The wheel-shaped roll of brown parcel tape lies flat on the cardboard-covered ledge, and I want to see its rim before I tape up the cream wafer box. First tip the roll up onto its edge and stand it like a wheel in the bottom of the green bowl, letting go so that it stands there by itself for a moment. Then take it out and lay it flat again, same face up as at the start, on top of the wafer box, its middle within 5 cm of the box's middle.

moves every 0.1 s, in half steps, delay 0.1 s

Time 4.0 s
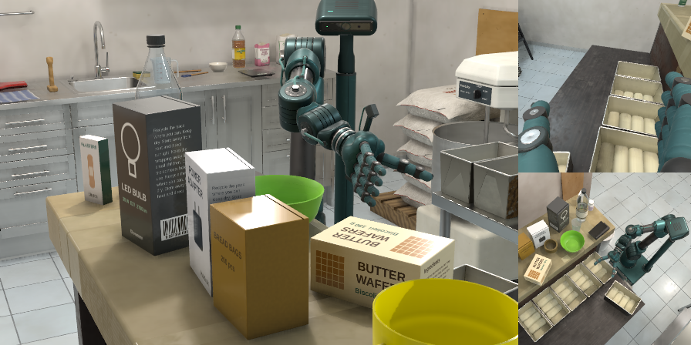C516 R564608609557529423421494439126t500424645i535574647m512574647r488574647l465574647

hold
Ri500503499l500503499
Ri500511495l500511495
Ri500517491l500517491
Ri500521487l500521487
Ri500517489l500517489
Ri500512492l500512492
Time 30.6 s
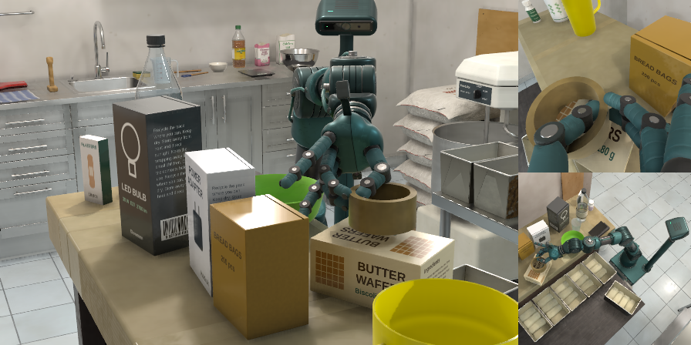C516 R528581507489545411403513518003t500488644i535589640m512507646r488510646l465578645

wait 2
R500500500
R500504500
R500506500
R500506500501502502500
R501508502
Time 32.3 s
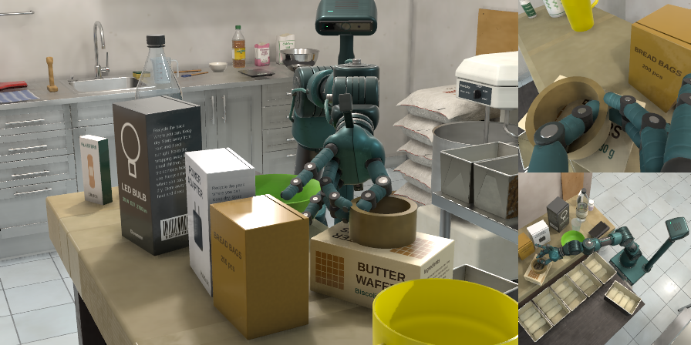C516 R528585507488546412402511519003t500488643i535589640m512507646r488510646l465578645

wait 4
R500500500t500514494m500488495r500488495
Rt500501500m500499500r500499500
Rt500499500m500501500r500501500
hold
Rt500499499m500500499r500500499
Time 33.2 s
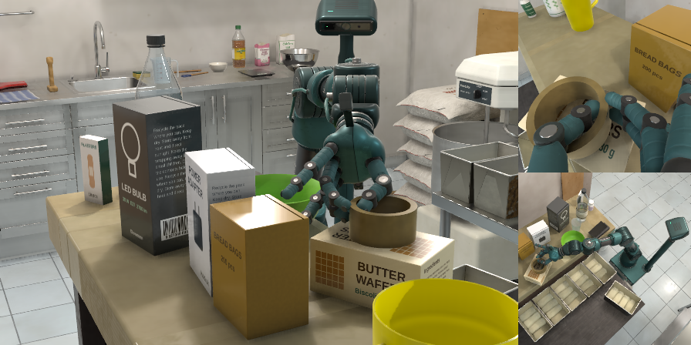C516 R528585507488546412402511519007t500485644i535589640m512509646r488512647l465578645

Rm500501499r500500499
Rt500496499m500504499r500504499
Rt500491500i500507495m500512500r500509500l500512494
Rt500490500i500506496m500510500l500514492
Rt500494501i500510492m500507501r500505501l500517490
Rt500498501i500508493l500515490
Ri500506495l500512492
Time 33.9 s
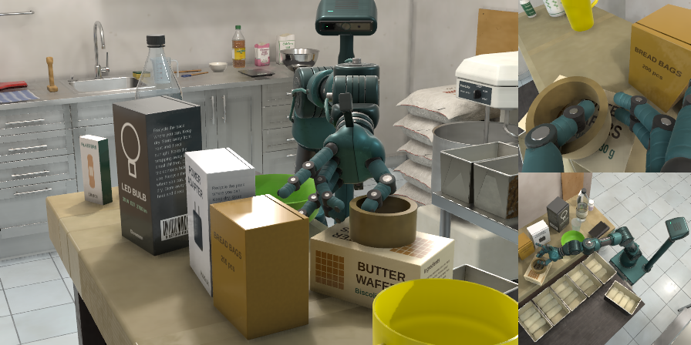C516 R528585507488546412402511519024t500478644i535594636m512519646r488520646l465590638

Ri500505496
Ri500503497l500503497
hold
Rl500503497
Ri500504496
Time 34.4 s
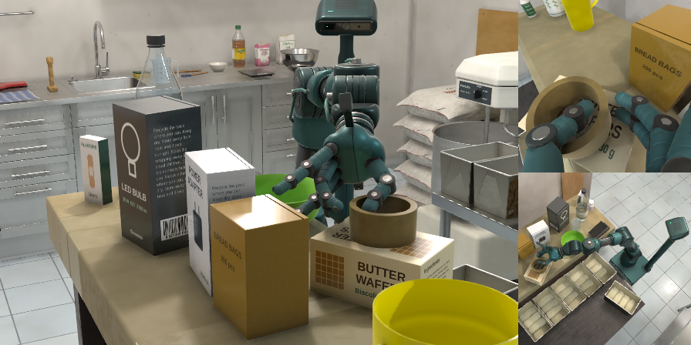C516 R528585507488546412402511519024t500478644i535599632m512520647r488520647l465600632

R500496503t500497500i500504496m500503500r500503500l500503497
R503488510t500494500i500504496m500507500r500506500
R506478519t500490500i500504496m500510500r500509500l500504496
R505474525t500488500i500504496m500511500r500511500l500504496
R506472532t500487500i500504496m500512500r500512500
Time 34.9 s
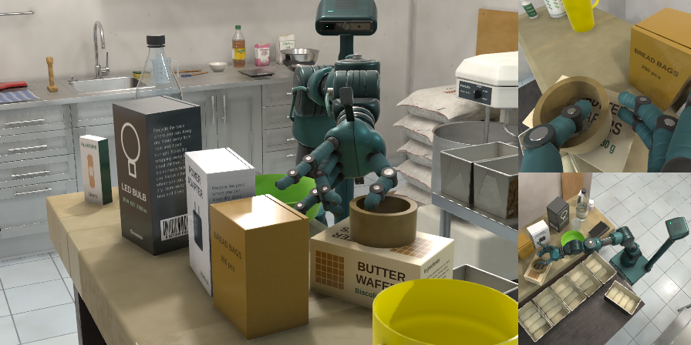C516 R528582510488546412402511519036t500472645i535599633m512527647r488527647l465599632

R508464546t500487500m500512500r500512500
R508458559t500486500m500512500r500512500
R509458566t500486500m500512500r500512500
R506462566500500500500t500489500i500504496m500509500r500509500
R506468560
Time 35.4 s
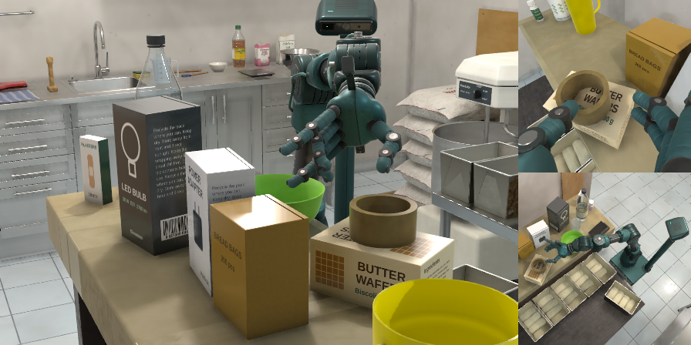C516 R530572525488545412402511519070t500456645i535598633m512544647r488544647l465600632

R505476546
R503484531
R501490517i500504496
R501496507
hold
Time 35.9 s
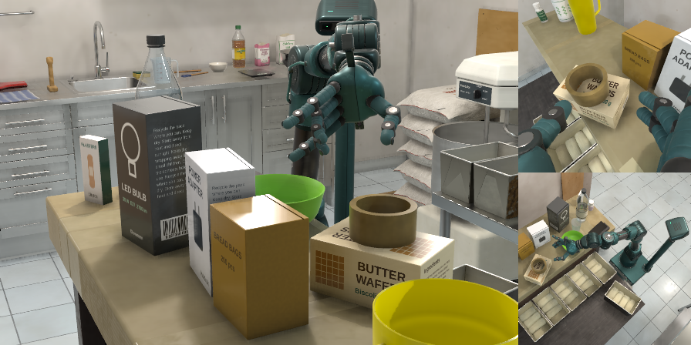C516 R531567534488545412402511519078t500451645i535598633m512547647r488547647l465600632

hold
Ri500504496
hold
hold
hold
Ri500504496
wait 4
Ri500504497
hold
hold
Ri500504496
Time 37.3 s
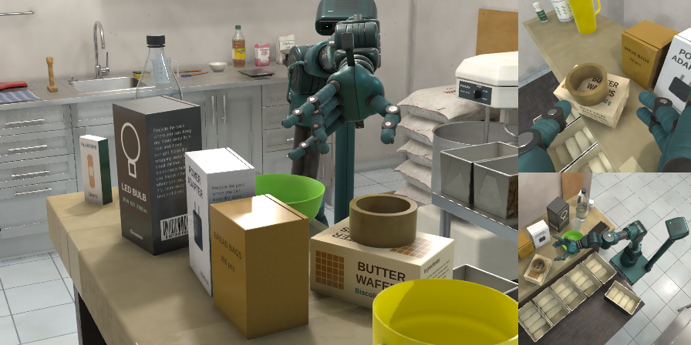C516 R531567534488546412402511519079t500451645i535599632m512547647r488547647l465600632

hold
Ri500504497
hold
hold
Ri500501499
done
